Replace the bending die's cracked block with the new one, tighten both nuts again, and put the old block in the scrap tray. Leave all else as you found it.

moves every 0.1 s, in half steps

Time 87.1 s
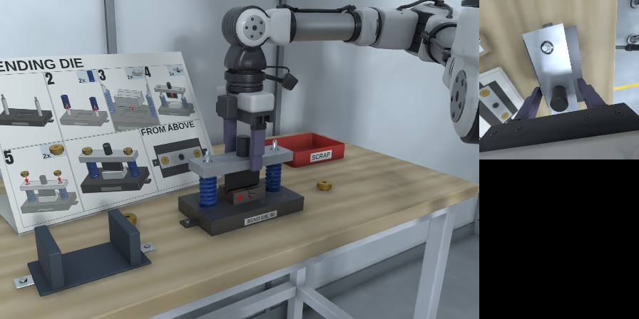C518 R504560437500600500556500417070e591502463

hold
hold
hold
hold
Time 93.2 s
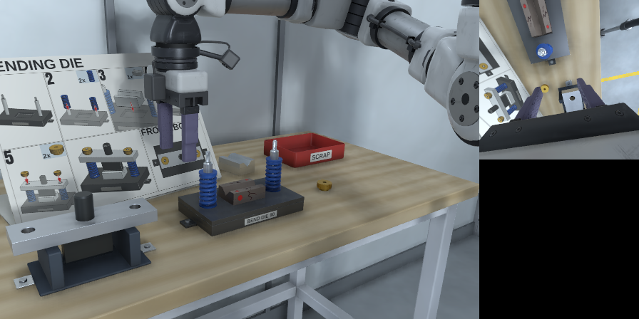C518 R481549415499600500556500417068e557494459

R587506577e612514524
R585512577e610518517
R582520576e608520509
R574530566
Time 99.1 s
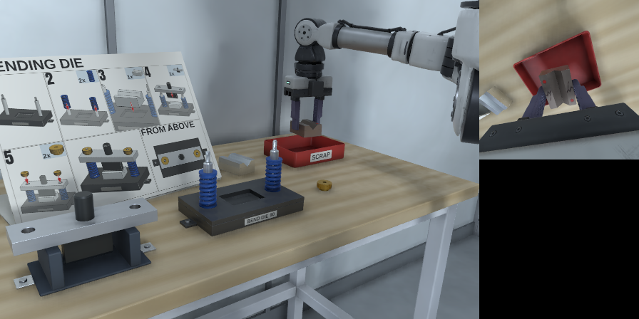C518 R544564522500600500592500540050e610514460

hold
hold
hold
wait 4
R500508498
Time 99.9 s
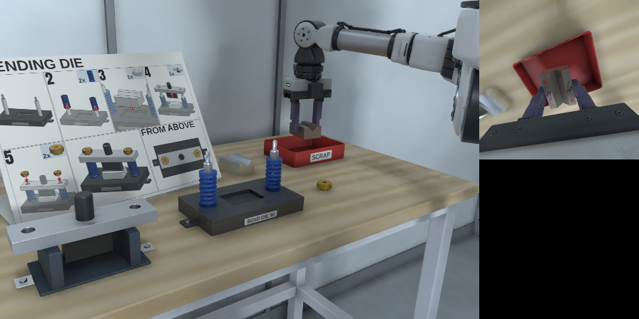C518 R544565522500600501591500541050e610514460

R500526498
R502544498498500500500
R500552498e502524500
R500542500
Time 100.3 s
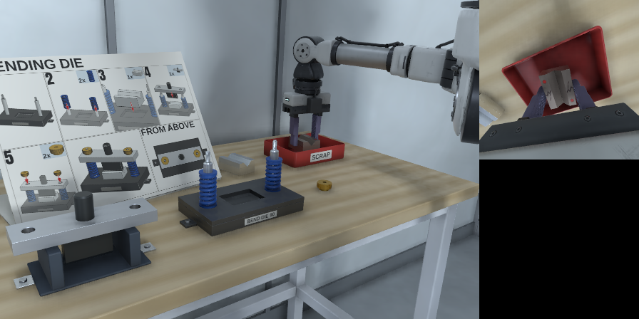C518 R544575521500600500591500540050e610519460

R500526500
R500514500
R502510498
R502504498
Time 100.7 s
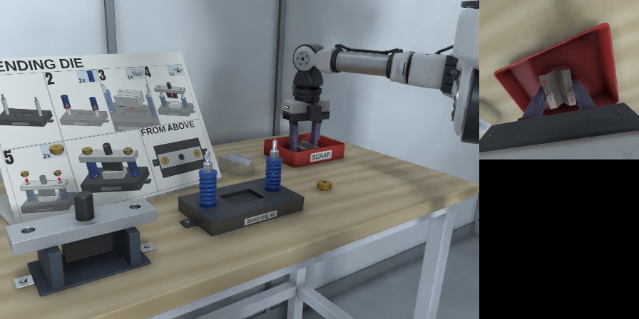C518 R544578521499600500591501540050e611521460

hold
hold
R500496500500500500500
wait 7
R500500500500500500514
hold
hold
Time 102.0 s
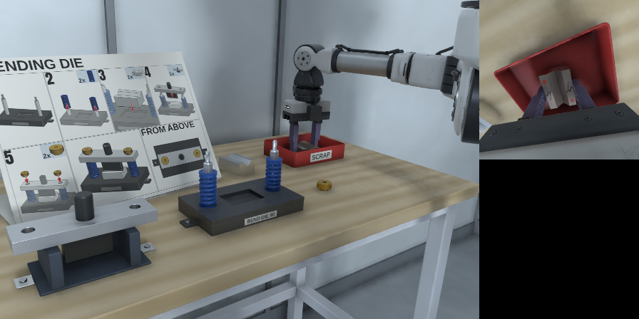C518 R544578521499600500591501540050e611522460

hold
hold
hold
R500498500
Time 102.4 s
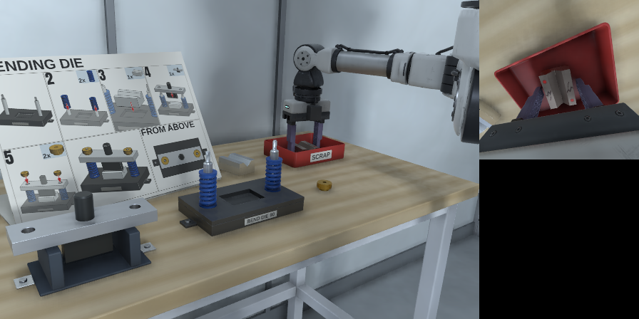C518 R544578521499600500591501540064e611522460

R502488500500500498500
R500476498500498498500
R492456493500494498500
R479442488500490500504
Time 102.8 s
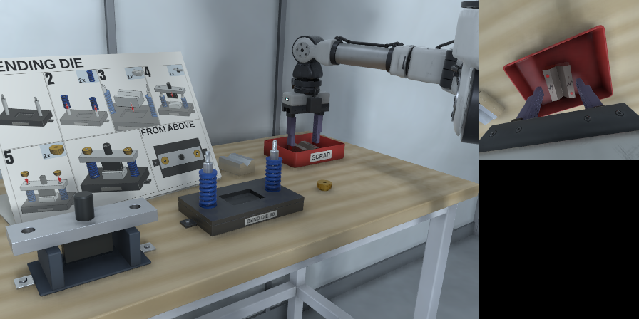C518 R543572520500600500590500543064e610519460

R457442473500486500500e483470506
R436456459500482500500e475474508
R421470448500482500500e467480509
R418484444500482500500e463490510
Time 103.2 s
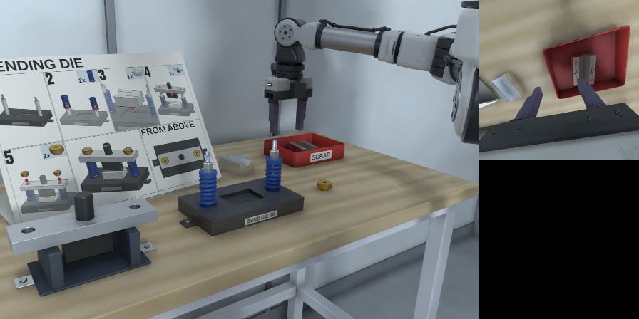C518 R529563511500600500584500554068e605514461

R416492445500482500500e457496511
R416498445498484500500e450502513
R416506443498484500500e449504511
R418512444500484500500e451504509
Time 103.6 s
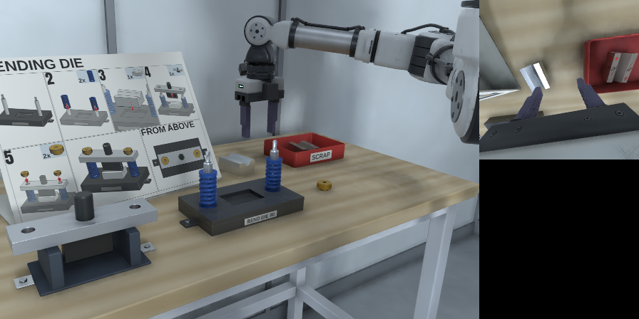C518 R512563499500600500577500564068e596514464

R428518452500484500500e454506506
R442522462500486500500
R466526477500490500500
R485524489
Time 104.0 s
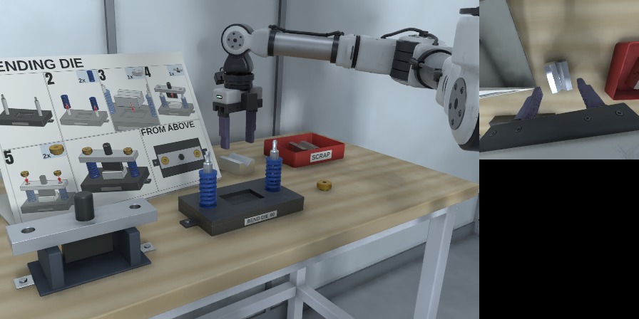C518 R502568492500600500571500570068e587516465

R495516497
hold
hold
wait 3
R500502502
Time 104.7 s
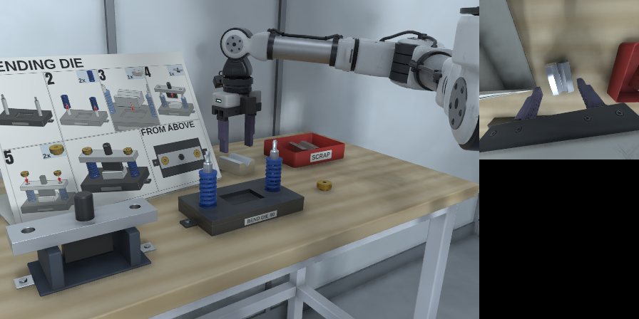C518 R501570492500600500571500570068e587517465

hold
hold
hold
R500510502500498500500e502498502
R501522504e504506501
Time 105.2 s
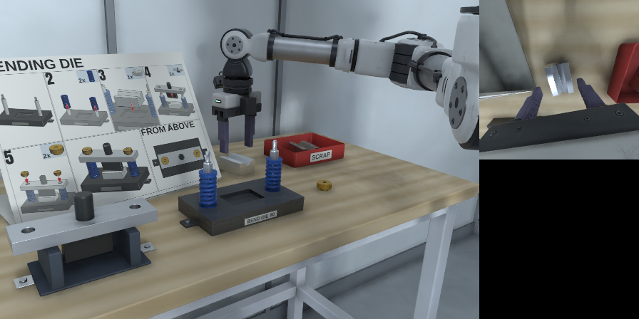C518 R501570493500600500571500571068e587517465

R501534504e502512502
R500542502
R500534502
R500522502500500502500
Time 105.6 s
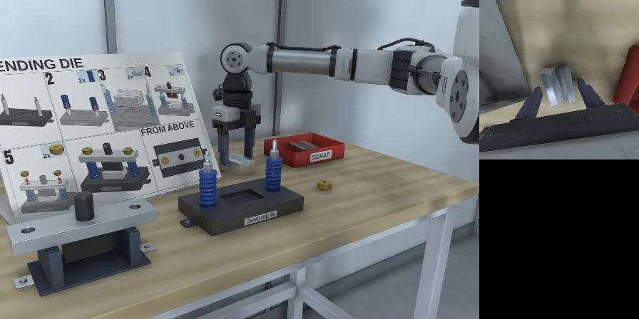C518 R501578493500600500570500571068e587520465

R500512502
hold
hold
R500500498500500500470
hold
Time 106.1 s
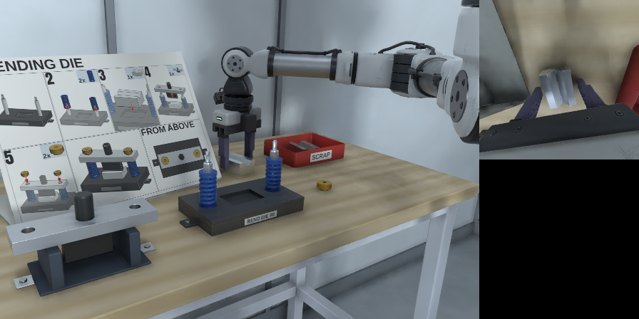C518 R501580493499600500570501571068e588522465

R500500500
hold
hold
hold
R500496500
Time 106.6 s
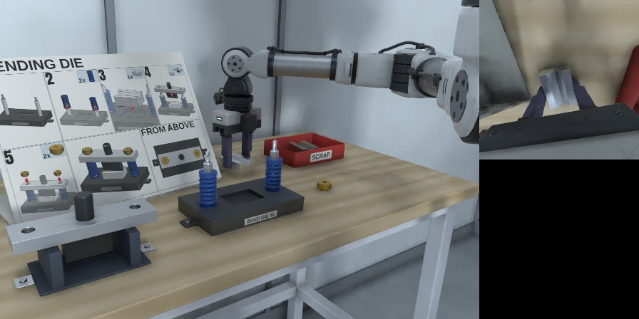C518 R501580493499600500571501571050e588522465

R500484500500502500500
R500466500500506500500
R500438500500516500500
R500416500500526500500e498456498
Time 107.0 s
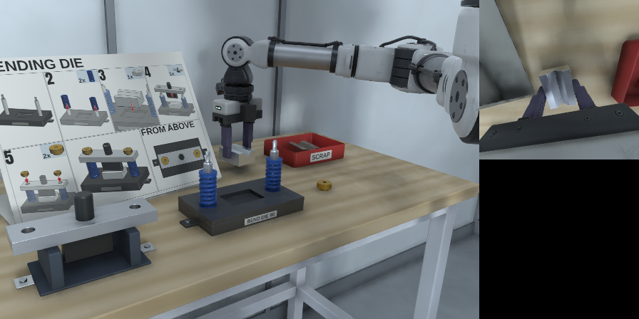C518 R501572493500600499576501565050e587519465

R500408498502532500500e498448498
R500408492502536500500e498454498
R500410484500538500500e503450495
R503424477500538500500e501462496
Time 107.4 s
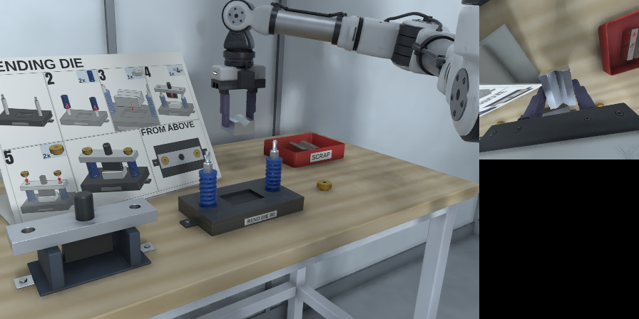C518 R502554491500600500591500543050e587509465

R502430471500538500500e505460493
R502434465500536500500
R502442454500536500500
R503450448500538500500
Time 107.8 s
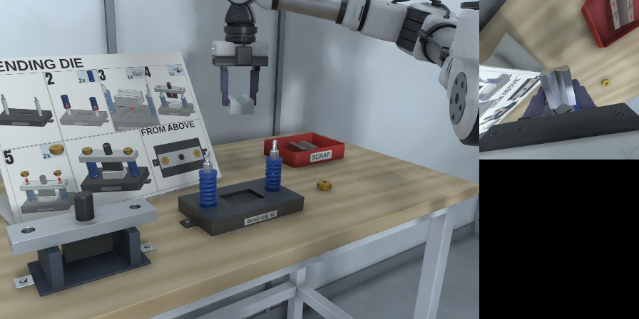C518 R502541482500600500599500516050e588502463

R504460442500538500500
R504466434500538500500e515472493
R504474425500538500500e517472492
R505478419500536500500e515476493
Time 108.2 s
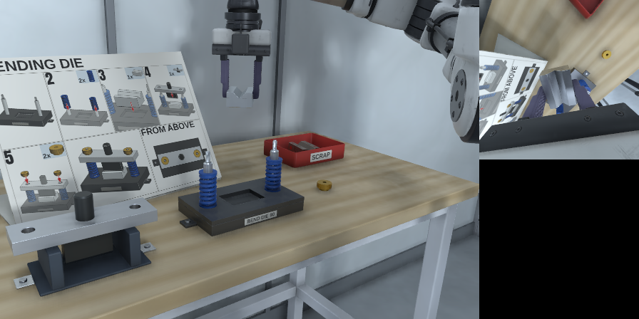C518 R503536468500600500599500488050e591496462

R505486411500536500500e512476491
R506492407500538500500e508472490
R505496405498538500500e504474491
R504500409498538500500e500474492
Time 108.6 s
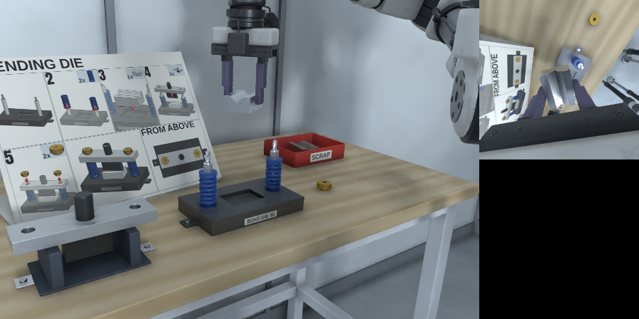C518 R504535448500600500592500462050e593491460

R503514421500538500500e499480494
R503532438500536500500e498492498
R502554461498536500500e498504502
R500572480498538500500e499512504
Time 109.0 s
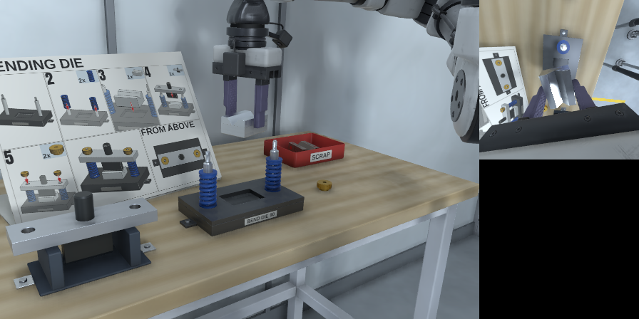C518 R505545437500600500578500438050e593489459

R500584492500538500500e497520507
R500588498500536500500e496526509
R500578500500532500500e496524509
R500566500500526500500e493522508
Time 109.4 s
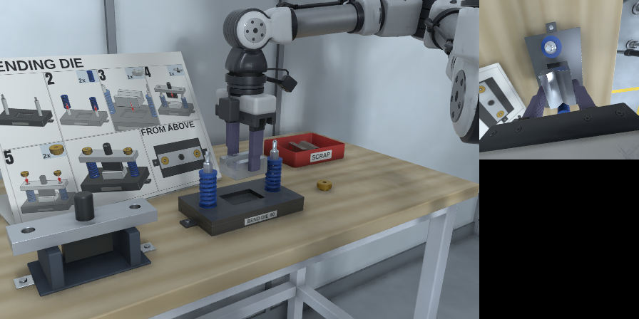C518 R505563436500600500560500420050e591494461

R500548500500516500500e495518505
R502534500e495514503
R502514500e496506501
R500500500
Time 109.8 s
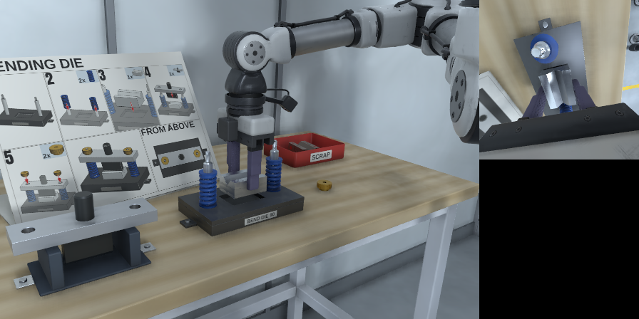C518 R505570437500600500556500417050e591498462

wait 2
R500496500
R500500498
R498504498502502500500
R498504498
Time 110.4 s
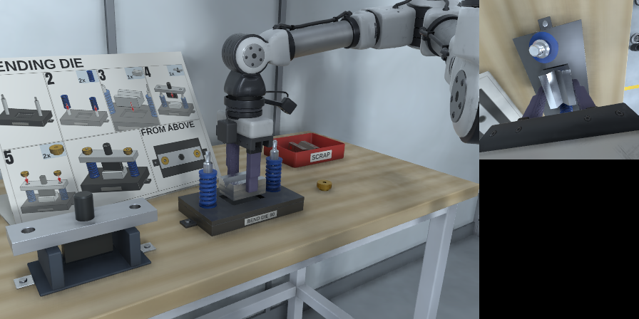C518 R504571436500600500556500417050e590498462

R498504500
R500506500
R500506500
R500506500
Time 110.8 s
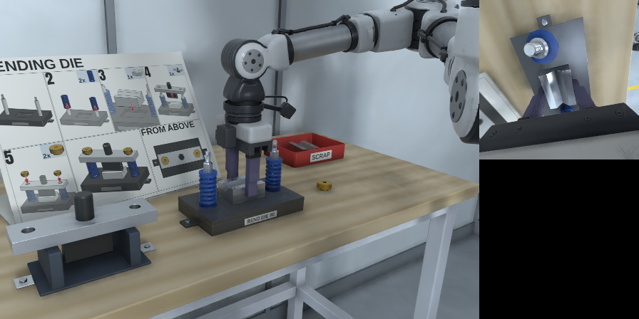C518 R504573436500600500556500417050e589499463

R500506500
R500510500
R500514500
hold
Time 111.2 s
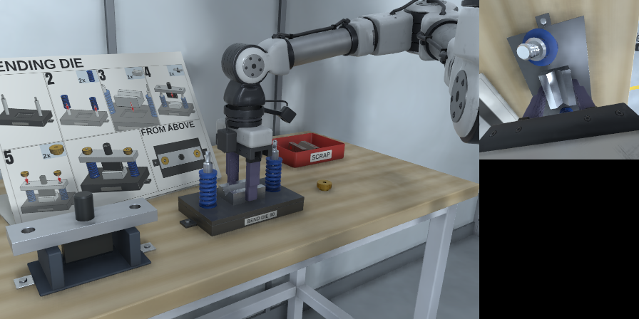C518 R504575436500600500556500417050e589500463

R500496500500500500500
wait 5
R500496500500500500514
R500500500
hold
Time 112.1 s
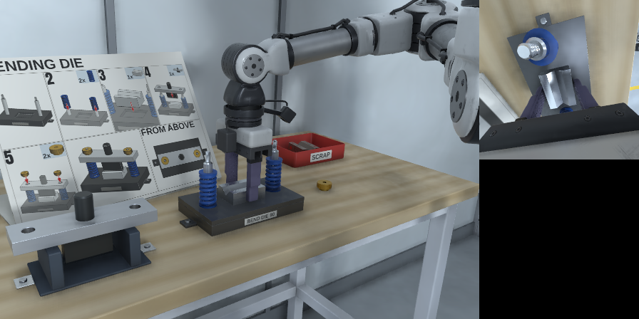C518 R504575436500600500556500417062e589500463

hold
hold
R500490500
R500472500
R495448495
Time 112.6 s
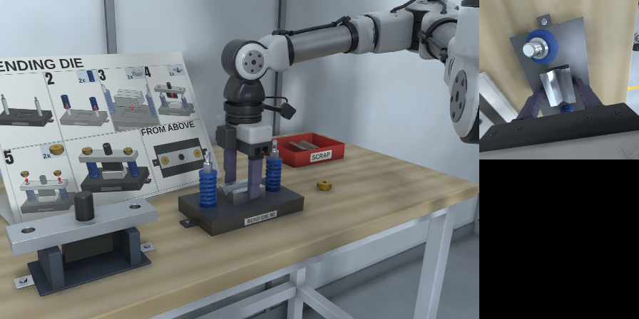C518 R504572436500600500556500417064e590499463

R487426488500500500508
R469420472e465456491
R446428452e435456492
R428446436e408468492
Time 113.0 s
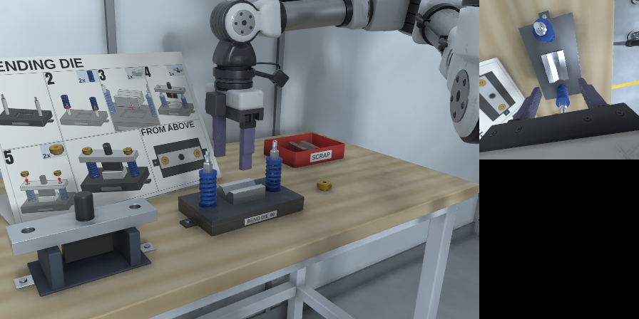C518 R498557431500600500556501417072e583491461

R420464427e395484490
R418478424e388512492
R415488423e384520487
R415496423e388510476
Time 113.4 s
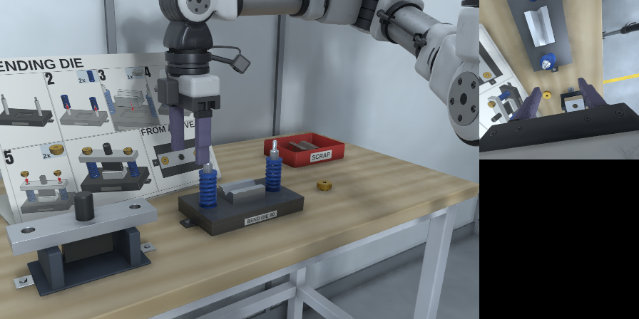C518 R481551415500600500556500417072e559492459

R416500424e392498465
R416502424e396498457
R413504423e399500451
R418508426e407506449
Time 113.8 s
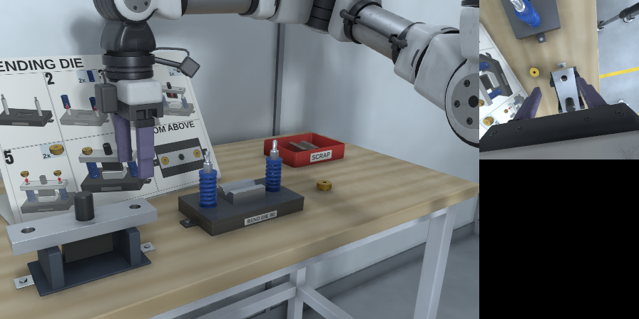C518 R463551399500600500556500417072e537492450

R428508434e417510449
R446514451e440510460
R467518470
R485516487
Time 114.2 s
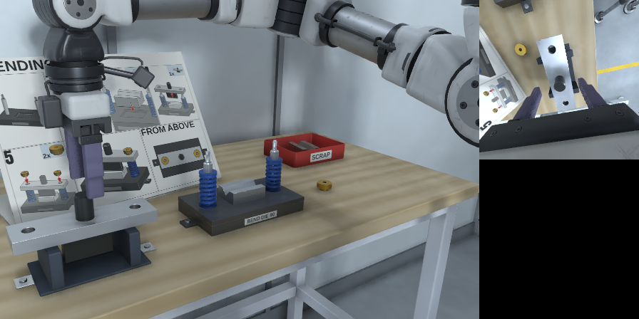C518 R451554388500600500556500417072e523494442

hold
R498502500
hold
hold
R500508500
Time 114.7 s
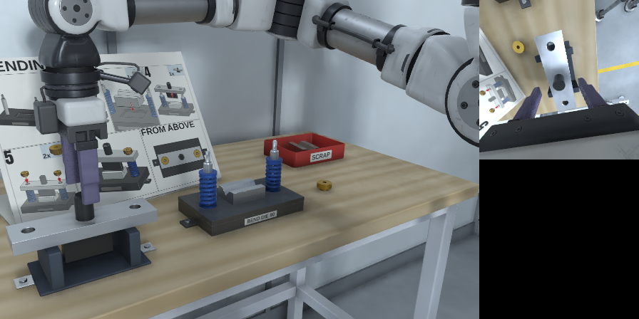C518 R450555387500600500556500417072e522494441

R500522500
R500540500
R500554500
R500552502e497520503
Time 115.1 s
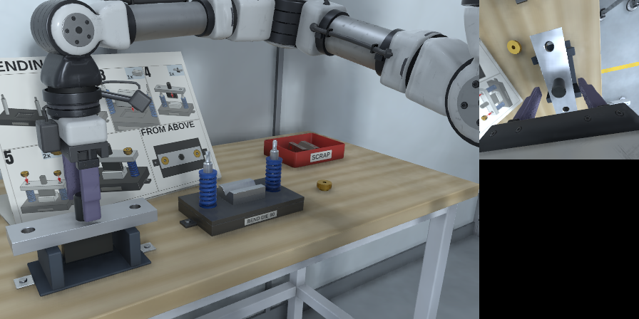C518 R450563387500600500556500417072e522499442

R500540500
R500524500
hold
hold
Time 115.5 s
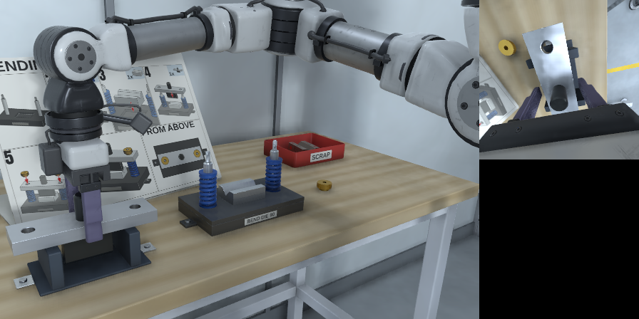C518 R450569387500600500556500417072e521501442

R500500500500500500470
R500500500
hold
hold
hold
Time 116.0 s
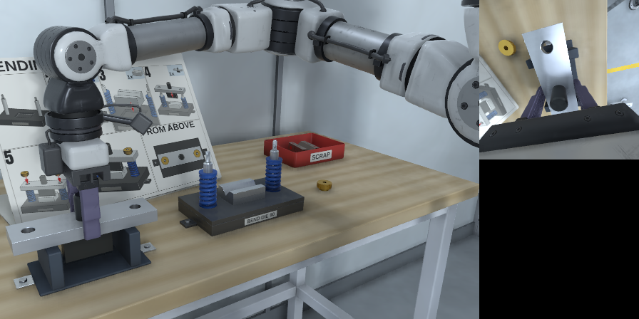C518 R450569387500600500556500417054e521501442

hold
hold
R500490500
R500474500
R500446500
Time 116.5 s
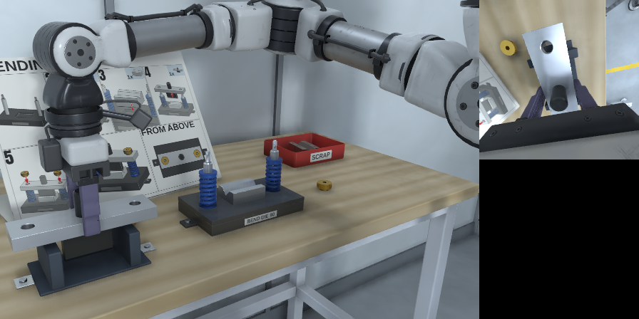C518 R450566387500600500556500417054e521500442

R500420500e507462494
R508398507e516450497
R518388515e527446502
R534398531e544452515
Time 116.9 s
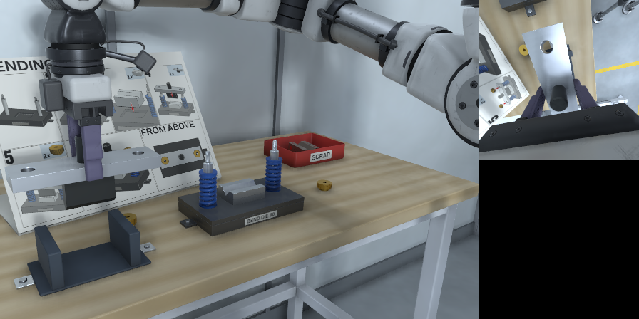C518 R452546390500600500556500417054e525491442

R552416548e564460529
R567436563e580470540
R579454569e590482544
R582470572e596492544
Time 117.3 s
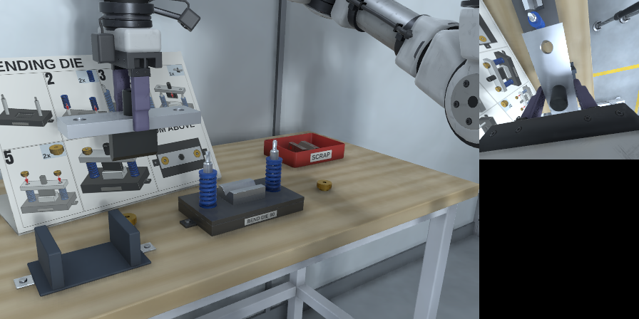C518 R467534403500600500556500417054e541485450

R584482576e602500543
R584490576e605506538
R586494575e605510532
R584494576e606514526
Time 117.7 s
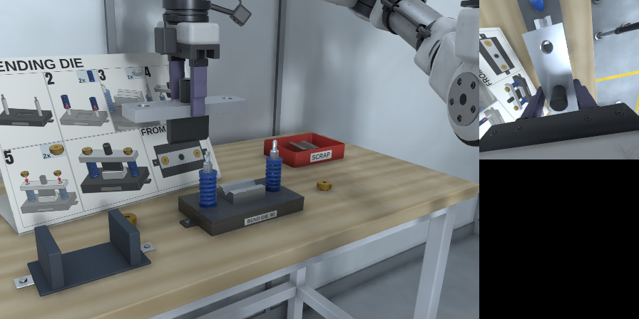C518 R485533419500600500556501417054e562486458

R585496577e607518519
R582506572e606524515
R576520567e596528509
R559540553e571534507
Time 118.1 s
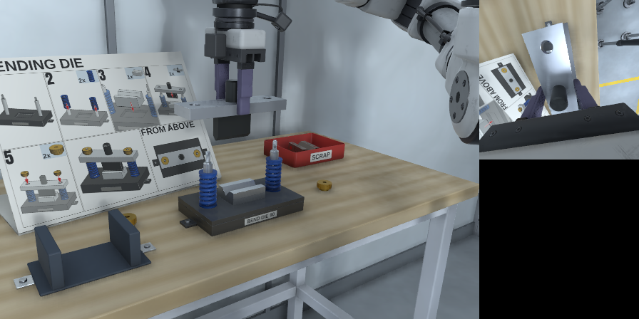C518 R501537433499600501556501417054e584491461

R536560533e549538508
R518562515e524534507
R507548505e507524505
R502524500e505512503
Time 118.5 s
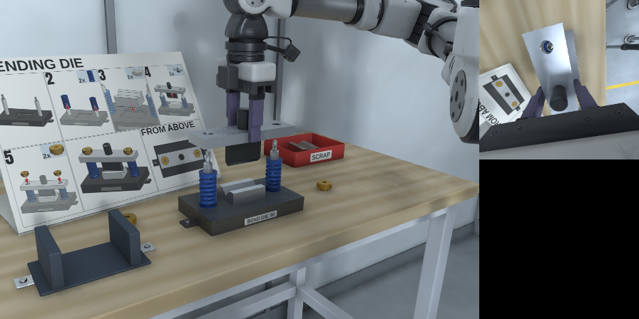C518 R504549437500600500556500417054e591499462

Re500502500
hold
hold
hold
R500498498
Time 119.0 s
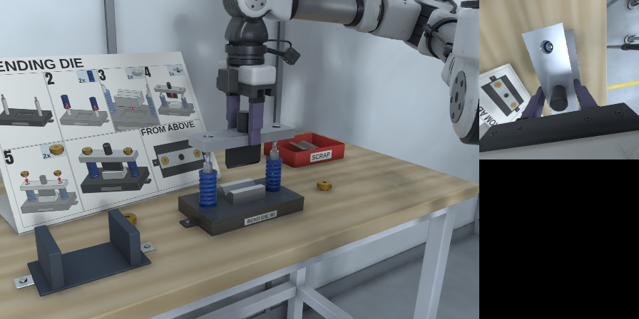C518 R504549436500600500556500417054e591499462

R498502498
R498506498
R500506500498500500500
R500506500
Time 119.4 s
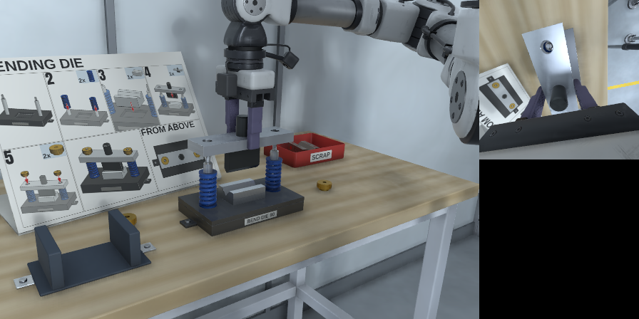C518 R504551436500600500556500417054e590500463

R500504500
R500504500
R502506500
R502506500
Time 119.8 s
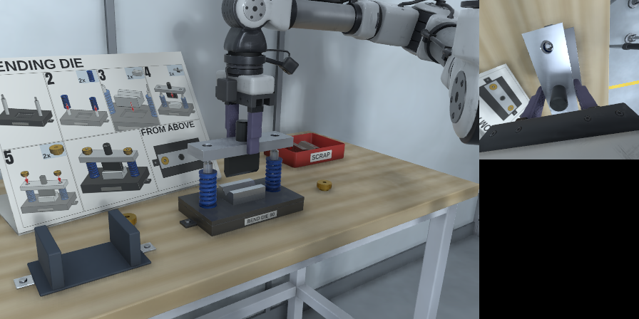C518 R504554436500600500556500417054e591502463

R500506500
R500506500e500498500
R500506498e500498500
R502504498
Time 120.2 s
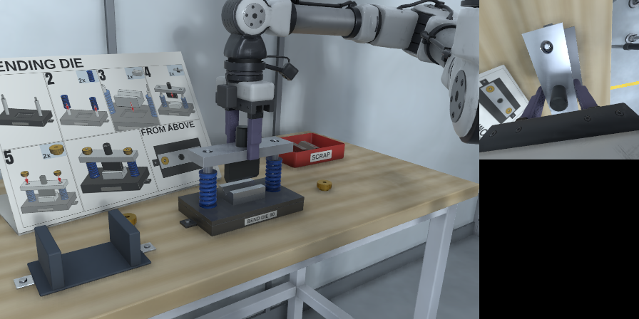C518 R504556436500600500556500417054e591503463

R502506500
R500508498
R500506500
R500504498
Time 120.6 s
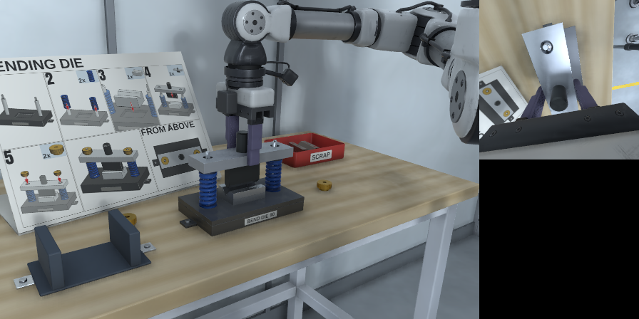C518 R504558436500600500556500417054e591504463

R500506498
R500506498
R500506498
hold
